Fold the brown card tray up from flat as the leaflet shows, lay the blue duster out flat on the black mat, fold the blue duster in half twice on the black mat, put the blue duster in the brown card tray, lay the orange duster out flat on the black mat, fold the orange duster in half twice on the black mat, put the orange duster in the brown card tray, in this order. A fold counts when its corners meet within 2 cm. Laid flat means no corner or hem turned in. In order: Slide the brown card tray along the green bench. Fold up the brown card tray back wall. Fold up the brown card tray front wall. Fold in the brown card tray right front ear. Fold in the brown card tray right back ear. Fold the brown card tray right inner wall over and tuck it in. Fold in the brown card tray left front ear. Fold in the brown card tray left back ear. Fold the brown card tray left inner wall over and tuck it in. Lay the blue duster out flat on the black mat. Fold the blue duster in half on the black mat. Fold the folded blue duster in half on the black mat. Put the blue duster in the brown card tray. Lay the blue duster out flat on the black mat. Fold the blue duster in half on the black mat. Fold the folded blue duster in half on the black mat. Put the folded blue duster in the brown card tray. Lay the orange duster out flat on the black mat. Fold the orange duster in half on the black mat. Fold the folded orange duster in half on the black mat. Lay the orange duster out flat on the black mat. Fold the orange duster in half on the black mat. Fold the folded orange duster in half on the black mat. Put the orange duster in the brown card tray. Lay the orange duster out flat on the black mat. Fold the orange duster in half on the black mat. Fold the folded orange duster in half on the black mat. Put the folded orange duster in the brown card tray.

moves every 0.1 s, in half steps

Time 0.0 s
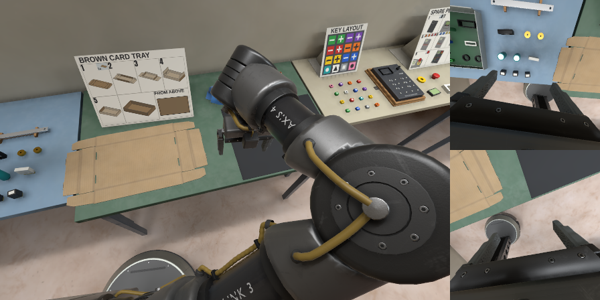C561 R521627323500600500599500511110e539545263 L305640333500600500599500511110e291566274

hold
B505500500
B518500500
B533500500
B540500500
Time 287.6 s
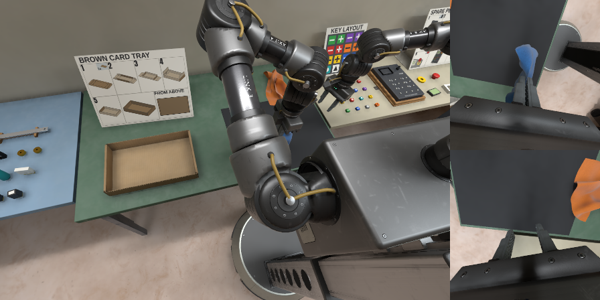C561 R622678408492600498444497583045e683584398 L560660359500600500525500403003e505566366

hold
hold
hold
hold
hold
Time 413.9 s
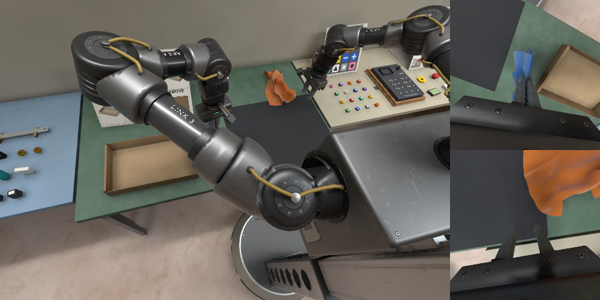C561 R611688434500600500472500596038e653587402 L500661364504600503408505460003e452568329

L443520479501530494500
L439518480502524492500e460520432
L434516481503514488500
L434514483503506488500
L434516483503502486500
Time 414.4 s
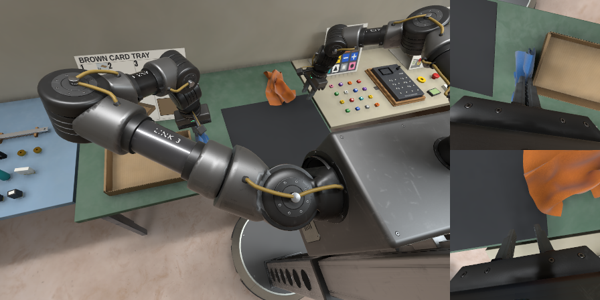C561 R611688434500600500472500596038e653587402 L484666359512599503404513477003e443574312

L434516483505500487500
L434520483505500487500
L436522482503500486500
L438528482503500486500
L442532485503500488500
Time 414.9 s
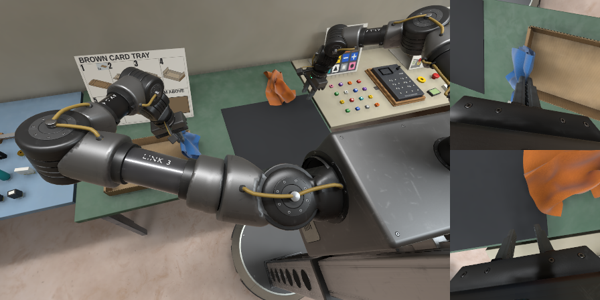C561 R611688434500600500472500596038e653587402 L468671355525597506406525478003e437581296

L444536485504500491500
L446538486504500493500
L448540484501500494500
L452540485501500494500
L452536487
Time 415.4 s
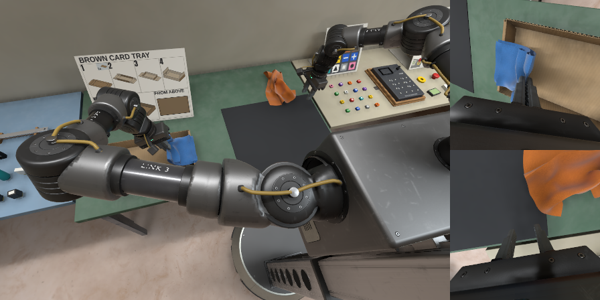C561 R611688434500600500472500596038e653587402 L456680352531595507408532478003e436586291

L451534489503500497500e499524496
L449528489
L452524485500500498500
L456518488
L465512490
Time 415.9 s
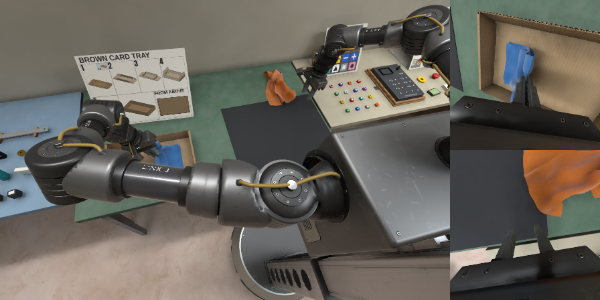C561 R611688434500600500472500596038e653587402 L443687349534594508409535479003e436590291

L479506495
hold
hold
hold
L484502497500500502500
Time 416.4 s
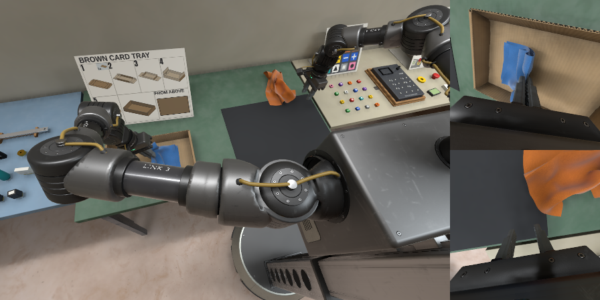C561 R611688434500600500472500596038e653587402 L440688348533594508409534479003e437591292

L465506492499500504500
L448512486499500506500
L440516485498500508500
L434520481498500510500
L433522481497500512500
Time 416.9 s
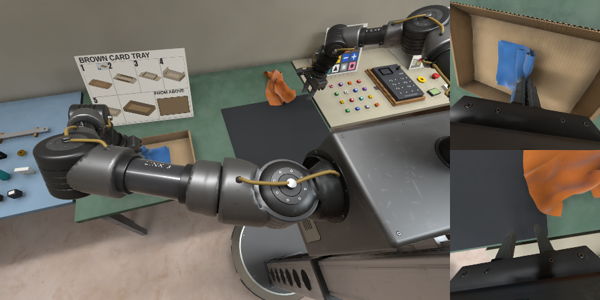C561 R611688434500600500472500596038e653587402 L428691345529596507407529478003e437592294

L434524481497500512500
L436528484497500512500
L440528485497500512500
L446528486497500512500
L453524490497500512500
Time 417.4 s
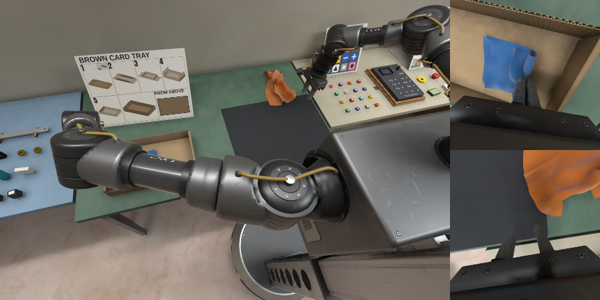C561 R611688434500600500472500596038e653587402 L412698341520598505405520477003e438596300

L465522492498502510500e507528516
L475518492498500508500
L485514495499500506500
L490506498
hold
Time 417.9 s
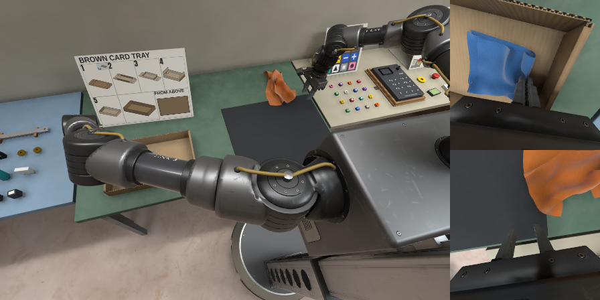C561 R611688434500600500472500596038e653587402 L406702339514599503404514477003e439600303

hold
hold
L496500499500500502514
L492502498499500504512
L490500498498500508500
L490498498498500510500
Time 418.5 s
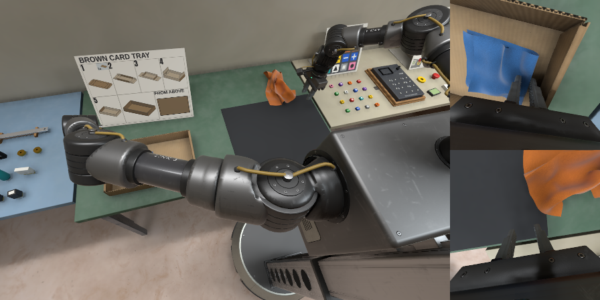C561 R611688434500600500472500596038e653587402 L405702339512599503403512477016e439600303

L492496498498500510500
L493496496498500510500
L495490497498500510500
L500482500498500510511
L516470502496500507500
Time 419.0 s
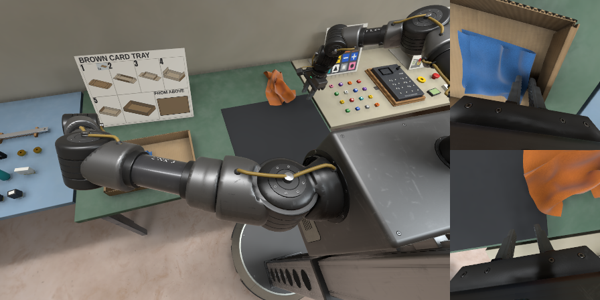C561 R611688434500600500472500596038e653587402 L403701339504600501403504477015e438598300

L533462501497500505527
L541468501499500504500
L537480500
L523494499
hold
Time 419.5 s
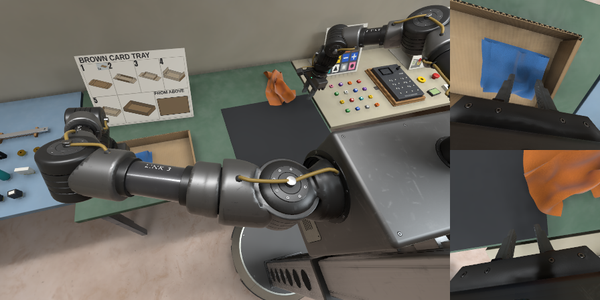C561 R611688434500600500472500596038e653587402 L411694339500600500403500477042e437593293

L502500500
hold
hold
hold
L502502492
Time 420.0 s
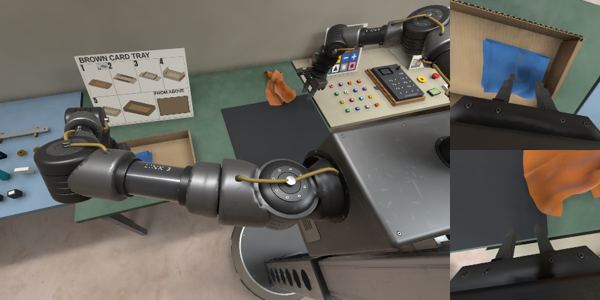C561 R611688434500600500472500596038e653587402 L411694339500600500403500477042e437593293

L505506485500500500506
L508510471500500498500
L510514465500500498504
L510520463
L508524471
